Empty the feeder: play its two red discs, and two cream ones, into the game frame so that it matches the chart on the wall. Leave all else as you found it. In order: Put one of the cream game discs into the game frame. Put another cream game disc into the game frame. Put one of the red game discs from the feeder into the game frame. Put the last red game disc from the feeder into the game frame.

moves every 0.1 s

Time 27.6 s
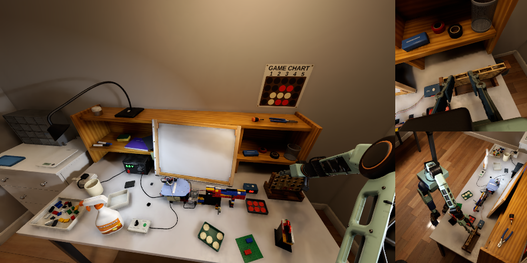C530 R634658390506580559600499491043e592545292 E522530

R492485532504493496507
R478481536506488493500e501503502
R465480527507485491512
R454484506506484492500
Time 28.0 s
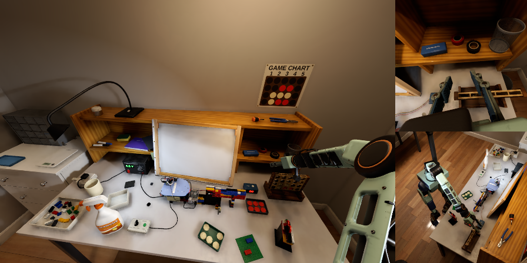C530 R625651402503575566599491506055e592546292 E522530

R445490488504484493507
R445496476502485492500
R447500472501486491507
R448503469500487490500
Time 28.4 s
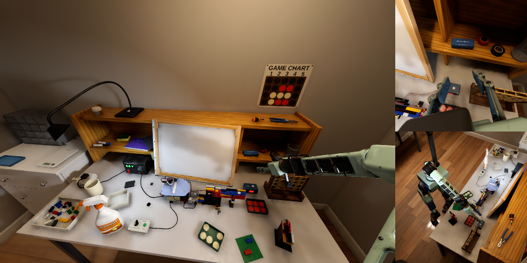C530 R598649392497572569592475530068e596540280 E522530

R449506466500486489508
R451507466500486487500
R452508465499486485509
R452509465498485483500
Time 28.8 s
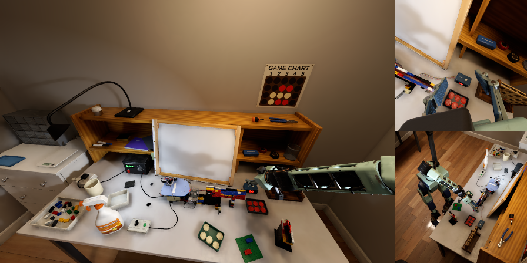C530 R577652377499573568576456547083e599537272 E522530

R453511465497483481509
R454513465495482479500
R454514464494481478508
R456515465493480477500
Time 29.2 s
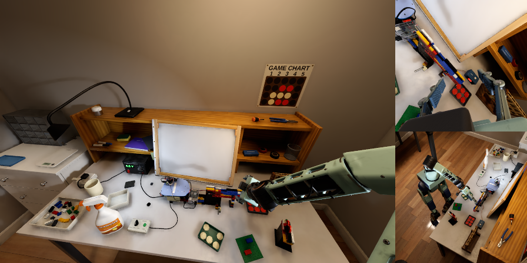C530 R556657361505576564543440568097e587531278 E522530

R460516466492479477507
R462516468492479478500
R464517469492478478505
R466518472491478478500
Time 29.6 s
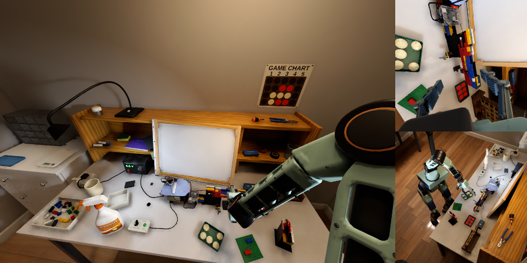C530 R540664347511580559496442581107e569529289 E522530

R468520474491478478504
R470522475491478478500
R472523476492478478504
R474525478492478478500
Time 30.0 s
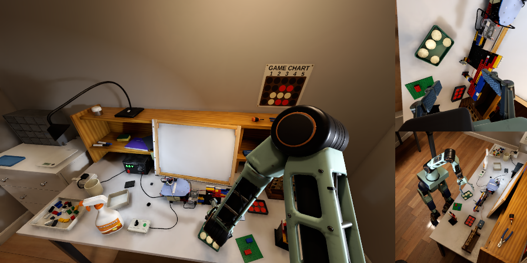C530 R527674336520582554451460578115e551535303 E522530

R477527481493478478503
R479530483493478478500
R482531486494480479500
R486531489495482481500
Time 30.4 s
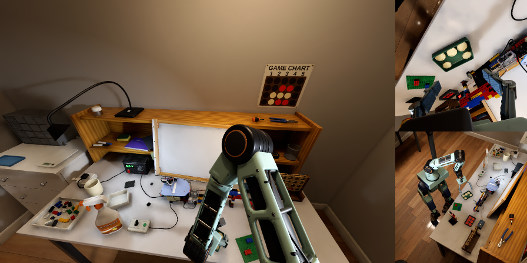C530 R519686330528579554423485562117e529551315 E522530

R489530492496486485500
R493528495498492491500
R497523498499497496503
R499512499
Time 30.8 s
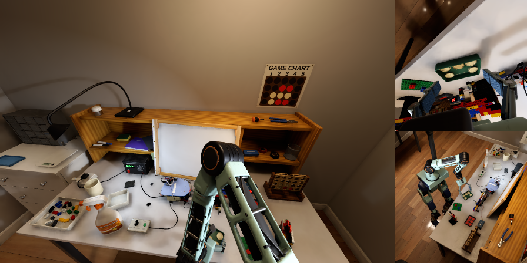C530 R516699328533576555413501550120e517565320 E522530

hold
hold
hold
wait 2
R500500500500500500460
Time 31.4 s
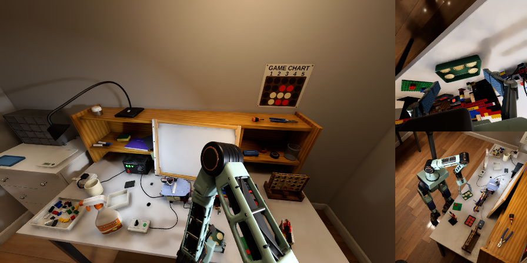C530 R516699328533577555413500550120e517566320 E522530

R500500500500500500460
R500500500500501501460
R500500501500501501460
R501501501500500500460
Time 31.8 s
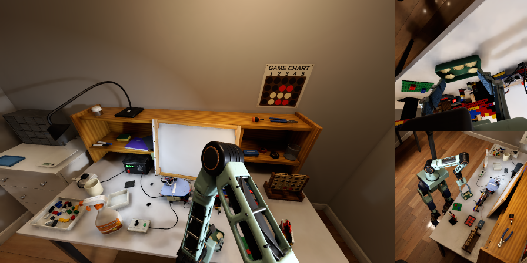C530 R516699328532577555414500551093e517566320 E522530

R501503502500500500460
R501504502500500500460
R501504502500500500470
R500504501
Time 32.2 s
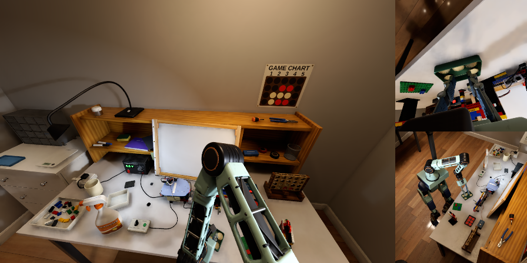C530 R516700329532577555414500551028e517567321 E522530

R500504501
R500504501
R501503501
R500503501
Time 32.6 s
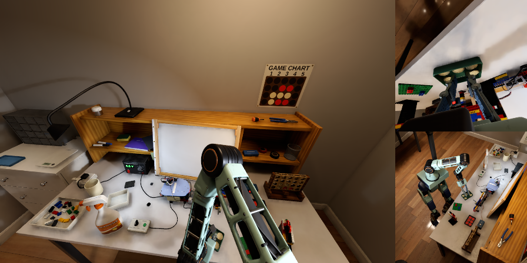C530 R516702329533577555414500551027e517569321 E522530

R500503500
R500503500
R500503501
R500503501
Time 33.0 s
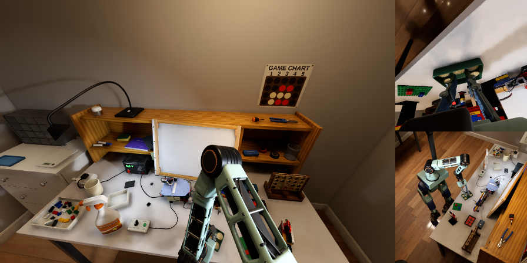C530 R516703329533577555414500551027e517570322 E522530

R500502500
R500500500
hold
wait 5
R499499499500501500513
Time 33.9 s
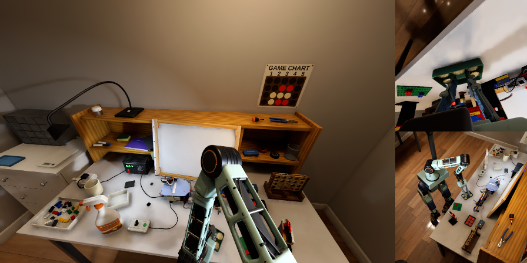C530 R516703330532577555414500551027e517570322 E522530

R497499498500504500500
R495499497500508500500
R494500497500513500500
R494500497500516500500
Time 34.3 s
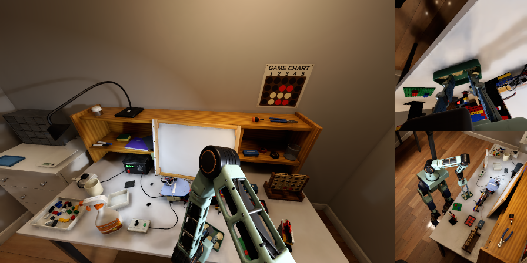C530 R515703328539577551421500561040e515570321 E522530

R495500496500517500500
R496500496500516500494
R497500496500511500500
R497500496500506500500
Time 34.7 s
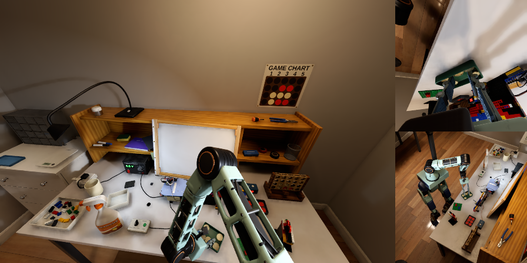C530 R513703327549577541436500577040e514572321 E522530

hold
R499500500500501500500
hold
hold
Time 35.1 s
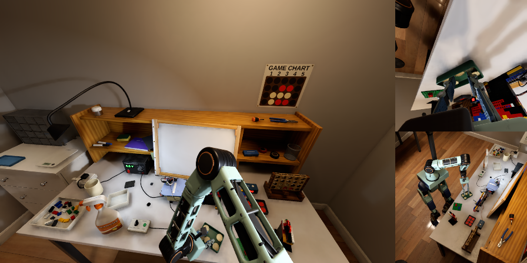C530 R512703326550577540438500578036e513572321 E522530

R500500500500500500491
hold
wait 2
R500500500500500500494
hold
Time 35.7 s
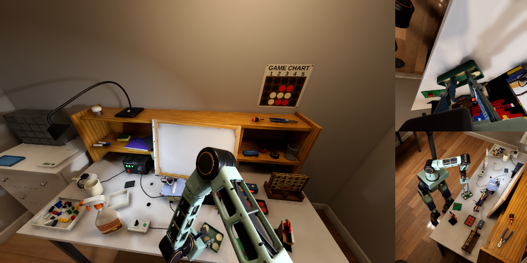C530 R512703326550577540438500579029e513572321 E522530

hold
R501500501500496500500
R502499503500492500500
R504499505500488500500
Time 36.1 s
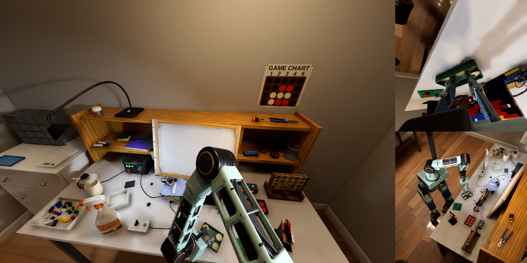C530 R513703327547577544432500573029e513571321 E522530

R505499507500484500500
R505500507500482500500
R504500505500483500500e506498501
R504500504500486500500
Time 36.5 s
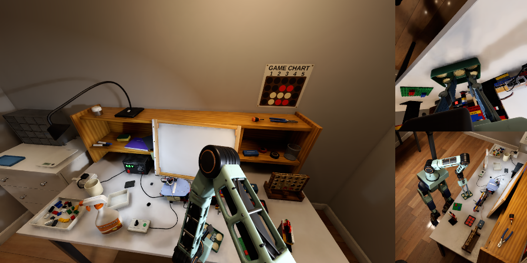C530 R515702330534577554416500554029e515569321 E522530

R502500503500490500500
R501500501500494500500
R500500500500499499510
R499500498503504498507
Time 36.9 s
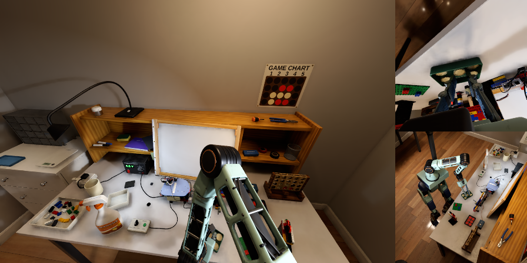C530 R515702330532576557412500548035e516569321 E522530

R497501496505508497500
R496501495507512495500
R496500496509515494500
R496501495508515494500
